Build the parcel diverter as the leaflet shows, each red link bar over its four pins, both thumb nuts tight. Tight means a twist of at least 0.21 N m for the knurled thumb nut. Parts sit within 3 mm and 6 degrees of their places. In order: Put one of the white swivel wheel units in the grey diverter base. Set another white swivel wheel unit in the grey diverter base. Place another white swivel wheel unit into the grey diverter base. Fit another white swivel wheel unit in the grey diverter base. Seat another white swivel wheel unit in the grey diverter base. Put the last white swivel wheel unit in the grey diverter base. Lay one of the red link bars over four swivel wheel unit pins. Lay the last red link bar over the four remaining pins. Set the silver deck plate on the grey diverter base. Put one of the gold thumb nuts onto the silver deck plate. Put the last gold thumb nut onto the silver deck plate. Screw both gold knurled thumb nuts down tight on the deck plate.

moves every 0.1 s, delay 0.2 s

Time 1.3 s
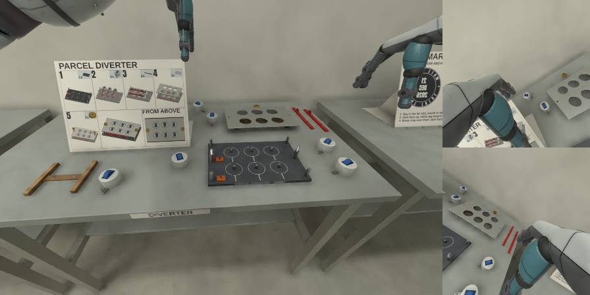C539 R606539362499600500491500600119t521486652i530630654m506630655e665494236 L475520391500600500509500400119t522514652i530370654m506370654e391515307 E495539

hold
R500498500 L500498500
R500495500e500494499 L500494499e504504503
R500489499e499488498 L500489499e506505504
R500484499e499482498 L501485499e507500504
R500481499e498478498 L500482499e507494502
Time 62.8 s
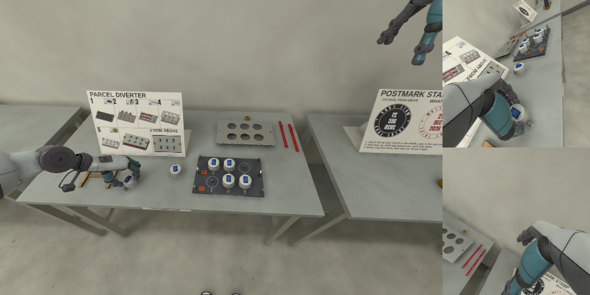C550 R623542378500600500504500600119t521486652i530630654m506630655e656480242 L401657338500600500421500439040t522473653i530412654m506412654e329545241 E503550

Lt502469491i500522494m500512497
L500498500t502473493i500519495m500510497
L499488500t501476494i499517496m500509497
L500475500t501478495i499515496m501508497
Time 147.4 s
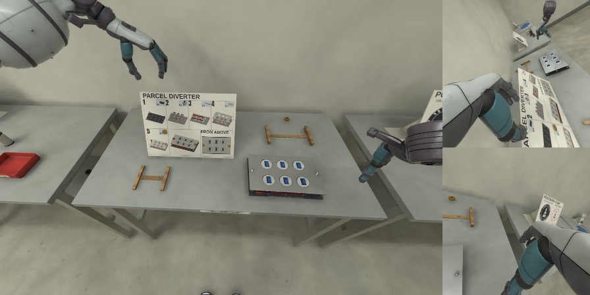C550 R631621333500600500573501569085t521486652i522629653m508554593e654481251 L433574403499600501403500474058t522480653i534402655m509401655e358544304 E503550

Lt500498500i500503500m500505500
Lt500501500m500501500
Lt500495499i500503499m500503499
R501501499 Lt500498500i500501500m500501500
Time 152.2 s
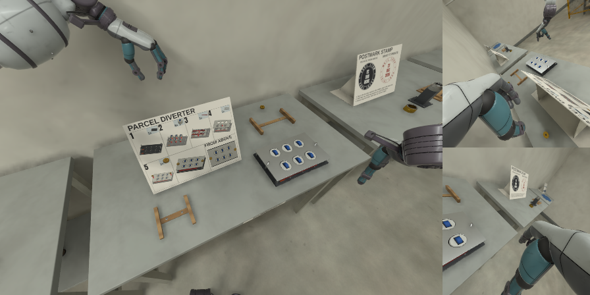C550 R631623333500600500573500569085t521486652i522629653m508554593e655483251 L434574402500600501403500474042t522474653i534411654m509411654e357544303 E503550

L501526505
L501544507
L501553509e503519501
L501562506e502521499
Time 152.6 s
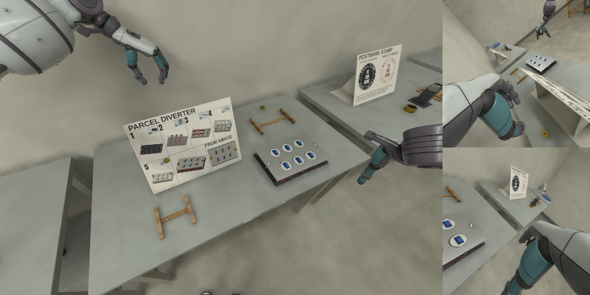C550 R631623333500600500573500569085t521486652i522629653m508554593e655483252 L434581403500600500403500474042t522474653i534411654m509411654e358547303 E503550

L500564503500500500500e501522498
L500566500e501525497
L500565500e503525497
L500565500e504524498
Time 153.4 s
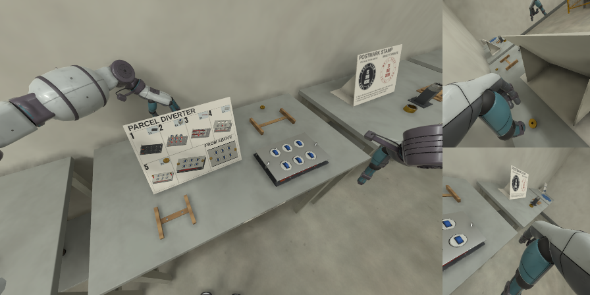C550 R631623333500600500573500569085t521486652i522629653m508554593e655483251 L435634405500600499403500474042t522474653i534411654m509411654e361566303 E503550

L500529499
L500513500
hold
hold
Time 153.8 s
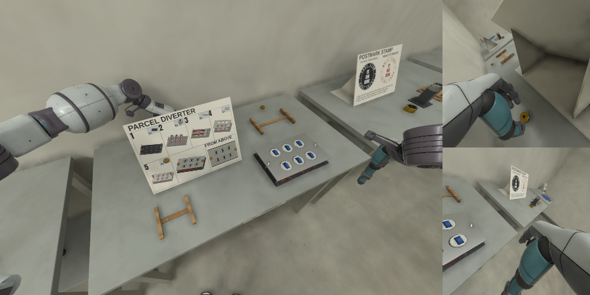C550 R631623333500600500573500569085t521486652i522629653m508554593e655483251 L435649405500600500403500474042t522474653i534411654m509411654e363573303 E503550

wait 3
L499500500
hold
L499500500
hold
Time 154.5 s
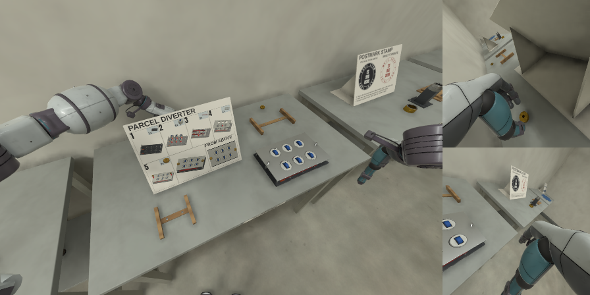C550 R631623333500600500573500569085t521486652i522629653m508554593e655483251 L435650405500600500403500474042t522474653i534411654m509411654e363573303 E503550

hold
L501511500
L501520499
L501524498
L501518500
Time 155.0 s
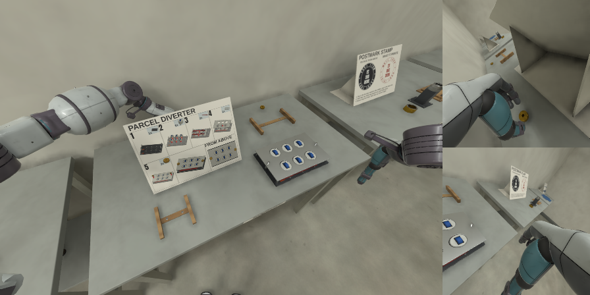C550 R631623333500600500573500569085t521486652i522629653m508554593e655483252 L434652405500600500403500474042t522474653i534411654m509411654e364574303 E503550

L501511500
hold
hold
hold
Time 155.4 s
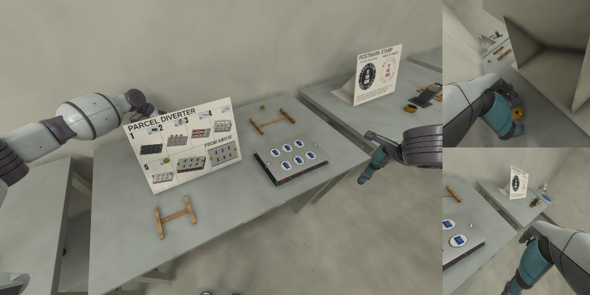C550 R631623333500600500573500569085t521486652i522629653m508554593e655483251 L435659405500600500403500474042t522474653i534411654m509411654e365578303 E503550

L500501500
L500503500
L500505500
L500506500
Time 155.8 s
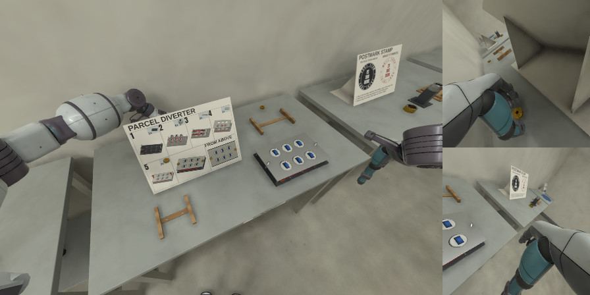C550 R631623333500600500573500569085t521486652i522629653m508554593e655483251 L435659405500600500403500474042t522474653i534411654m509411654e365578303 E503550

L500506500
L500505500
L500500500
hold
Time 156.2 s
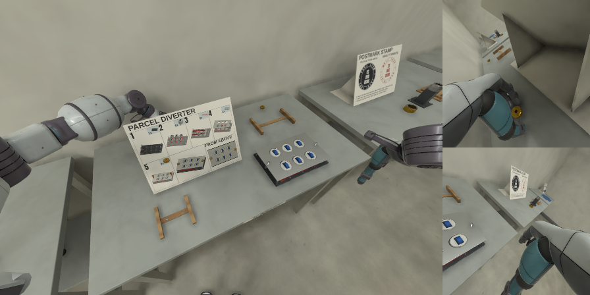C550 R631623333500600500573500569085t521486652i522629653m508554593e655483252 L435661405500600500403500474042t522474653i534411654m509411654e366579303 E503550

hold
L500500500
Lt499499500
hold
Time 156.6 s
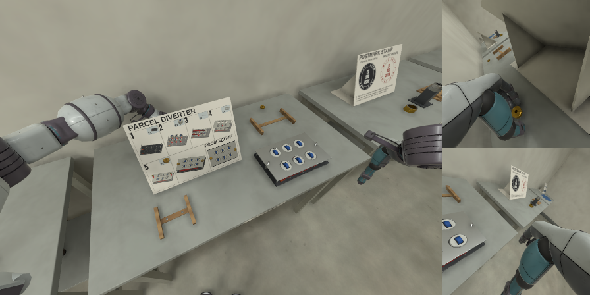C550 R631623333500600500573500569085t521486652i522629653m508554593e655483251 L435661405500600500403500474042t522474653i534411654m509411654e366579303 E503550

L501500500t500497500i500503500m500503500
L502500501500501499500t500494500i500507500m500507500
L502499501t500491500i500509500m500509500
Lt500490500i500510500m500510500
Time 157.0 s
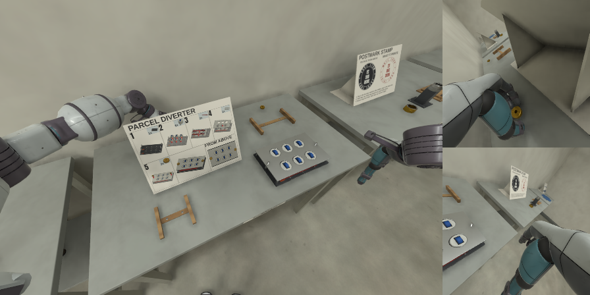C550 R631623333500600500573500569085t521486652i522629653m508554593e655483251 L435661405500600500403500474038t521472653i534413655m509413654e366579303 E503550

Lt500499500i500501500m500501500
Lt500494499i500503499m500502499
Lt501488497i499505498m500505498
Lt501485496i499507498m500507497
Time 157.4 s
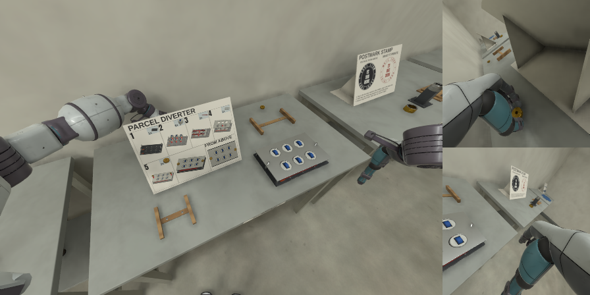C550 R631623333500600500573500569085t521486652i522629653m508554593e655483251 L435660405501600500403501475024t521465653i534420655m509420654e366579303 E503550

Lt501487496i499507498
L500494500t501486496i499509498m500508497
L500482500
L500466500
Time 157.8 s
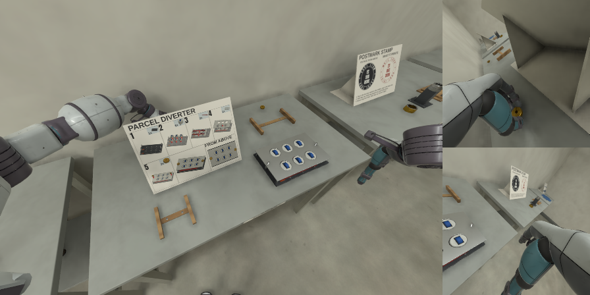C550 R631623333500600500573500569085t521486652i522629653m508554593e655483251 L435660405501600500403501475020t522462653i534421654m509421654e366579303 E503550

L500452500e490478499
L500443499e489474500
L500438499e490474500
L499437500e492475500
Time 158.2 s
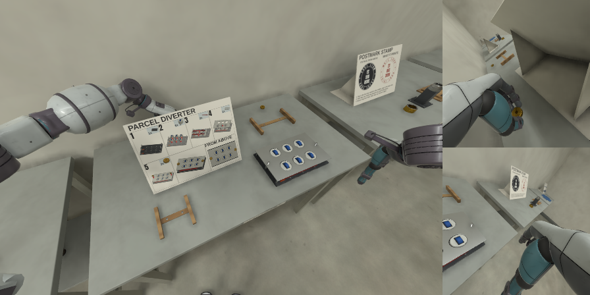C550 R631623333500600500573500569085t521486652i522629653m508554593e655483251 L436645405500600501403501475020t522462653i534422654m509422654e363574302 E503550

L500436501e495475502
L499436500e496475502
L500436500e497476503
L501435499e499476504
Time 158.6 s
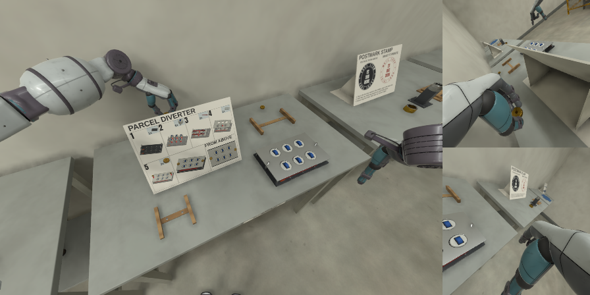C550 R631623333500600500573500569085t521486652i522629653m508554593e655483251 L435619405500600501403501475020t522462653i534422654m509422654e360563302 E503550

L501436498e500477505
L502439495e499476503
L503445492
L504454491
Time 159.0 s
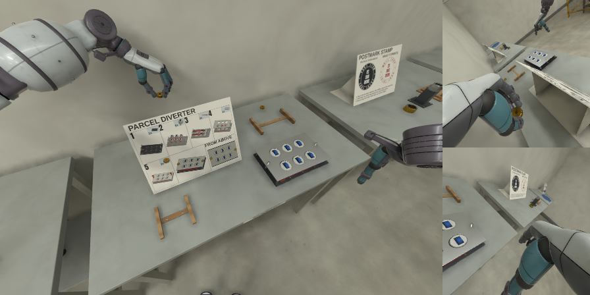C550 R631623333500600500573500569085t521486652i522629653m508554593e655483251 L435592405501600501403501475020t522462653i534422654m509422654e359553303 E503550

L503467493
L502483495
L501492498
L500498500
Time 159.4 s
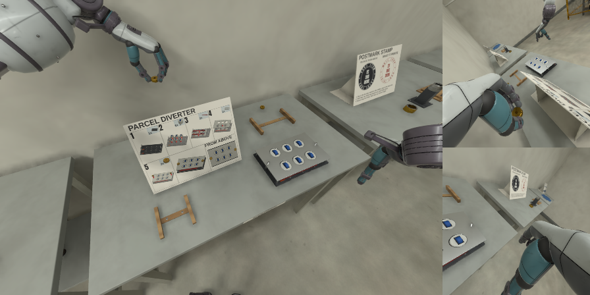C550 R631623333500600500573500569085t521486652i522629653m508554593e655483252 L437575401501600500403501475020t522462653i534422654m509422654e358547304 E503550

hold
hold
hold
B500497502
B501494504
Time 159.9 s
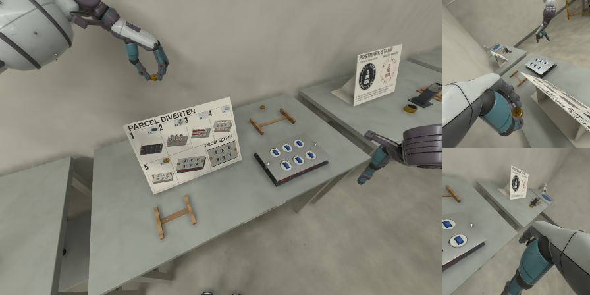C550 R631623333500600500573500569085t521486652i522629653m508554593e655483251 L437574401501600500403501475020t522462653i534422654m509422654e358546304 E503550

B501490506
B501488507
B502484509
B502481511
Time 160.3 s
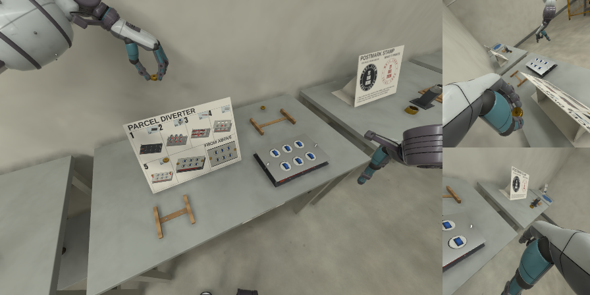C550 R631623333500600500573500569085t521486652i522629653m508554593e655483251 L437574401501600500403501475020t522462653i534422654m509422654e358546304 E503550

B502478514
B503476515
B503474517
B503471518
